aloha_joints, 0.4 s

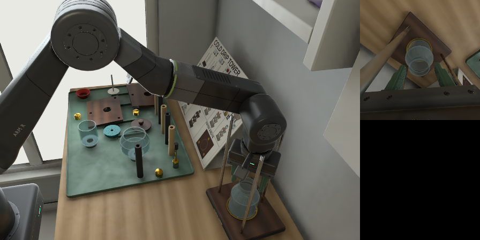R joints 1 54 56 6 66 -54, 714 -51 136, 8 10 -99, -78 62 0, 60. Torso joints 511. Base. Camera 416 -498 734, 19 76 -62, 97 -22 3
[0.012, 0.937, 0.983, 0.109, 1.146, -0.950, 0.55, 0.511, 0.000, 0.000, 0.000]

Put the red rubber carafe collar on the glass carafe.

[0.007, 0.793, 0.972, 0.108, 1.304, -0.988, 0.55, 0.511, 0.000, 0.000, 0.000]
